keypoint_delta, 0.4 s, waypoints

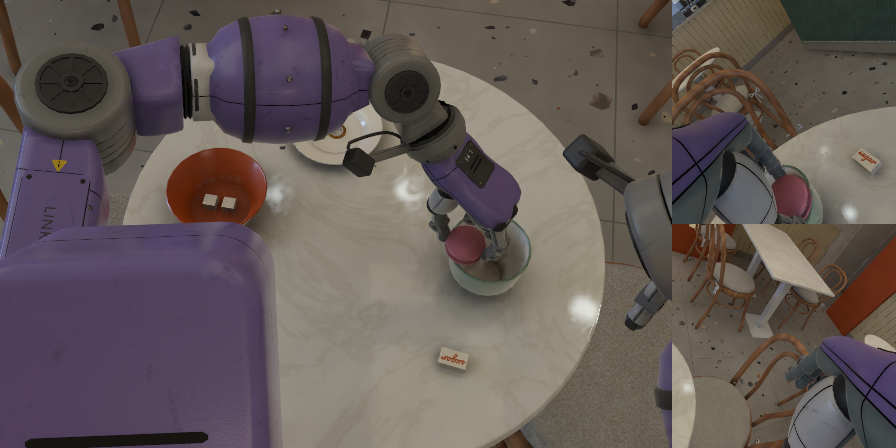R 270 569 300, 0 100 0, 82 0 57, 96, tips 15 -12 123, 21 106 124, 4 106 125, -13 107 122. L 138 801 463, 0 100 -1, -87 0 49, 22, tips 15 -22 124, 15 -72 126, 6 -46 62, -11 -43 56. Camera 1654, 0 85 52, 100 0 0

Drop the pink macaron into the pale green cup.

R500500500500501500500501500 L536522513513500493487500511t501488497i501512498m500501501r500500500
